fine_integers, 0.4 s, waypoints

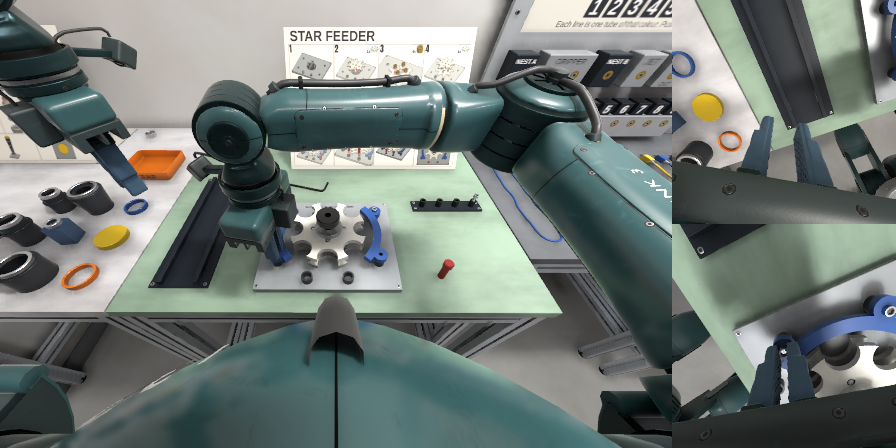R 332 101 53, 0 1 -100, 98 -18 0, 9. L 372 290 160, -1 -1 -100, -57 -82 1, 22. Base. Head 0 49. Camera 107 0 370, 66 0 -75, 0 -100 0
33221,10100,5339,-24108,-20026,-95,856,37211,29030,15968,29912,-9353,-100,2248,0,0,0,6,8496

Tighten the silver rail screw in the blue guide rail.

33365,10212,5336,-30459,-6978,-99,0,37262,29018,16085,29906,-9347,-90,2248,0,2,0,-13,8480
